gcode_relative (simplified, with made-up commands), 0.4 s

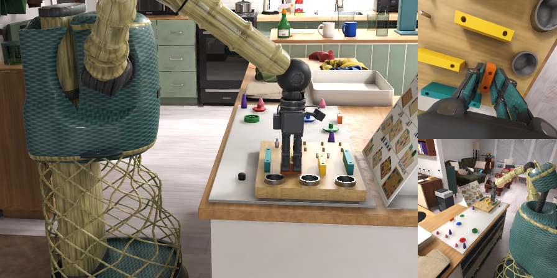R 651 -549 72, 0 0 -100, -3 -100 0, 26. Base. Camera 577 -1916 562, -10 95 -30, 100 10 -2

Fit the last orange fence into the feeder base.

G91 G1 X0.2 Y1.0 Z16.0
